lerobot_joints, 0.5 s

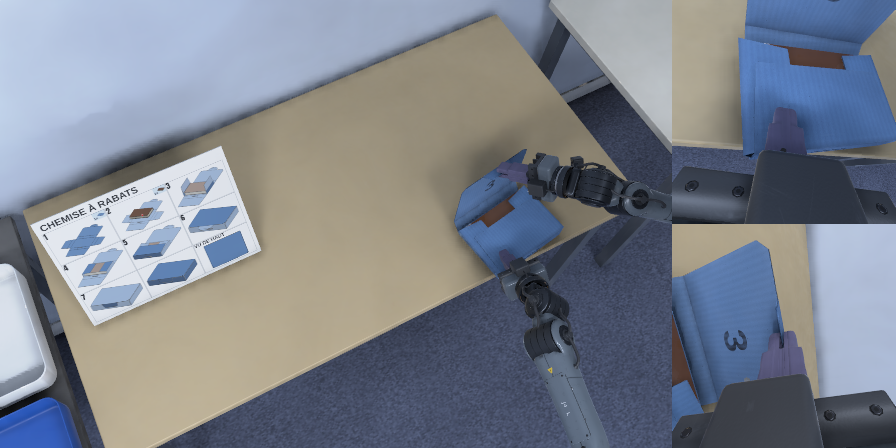R joints -25 21 17 133 3 -55 -51, 450 -455 185, 81 -37 -46, 33 -36 87, 2. L joints 39 -2 -76 78 -21 -31 57, 416 -299 55, 29 -75 -59, -87 -47 17, 0. Torso joints 431. Base. Camera 731 349 1520, 5 -42 -90, -99 -12 0
{"right_j1.pos": -25.1, "right_j2.pos": 20.9, "right_j3.pos": 17.2, "right_j4.pos": 133.4, "right_j5.pos": 2.9, "right_j6.pos": -54.9, "right_j7.pos": -51.3, "right_grip.pos": 3, "left_j1.pos": 38.8, "left_j2.pos": -2.5, "left_j3.pos": -76.4, "left_j4.pos": 78.0, "left_j5.pos": -21.3, "left_j6.pos": -31.3, "left_j7.pos": 56.6, "left_grip.pos": 0, "t1.pos": 430.5, "forward.pos": 0.0, "left.pos": 0.0, "turn_left.pos": 0.0}

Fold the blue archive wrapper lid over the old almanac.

{"right_j1.pos": -41.1, "right_j2.pos": 6.2, "right_j3.pos": -3.1, "right_j4.pos": 141.1, "right_j5.pos": 34.0, "right_j6.pos": -28.1, "right_j7.pos": -86.5, "right_grip.pos": 4, "left_j1.pos": 38.6, "left_j2.pos": -2.5, "left_j3.pos": -76.6, "left_j4.pos": 77.7, "left_j5.pos": -21.5, "left_j6.pos": -31.5, "left_j7.pos": 56.7, "left_grip.pos": 0, "t1.pos": 429.9, "forward.pos": 0.0, "left.pos": 0.0, "turn_left.pos": 0.0}
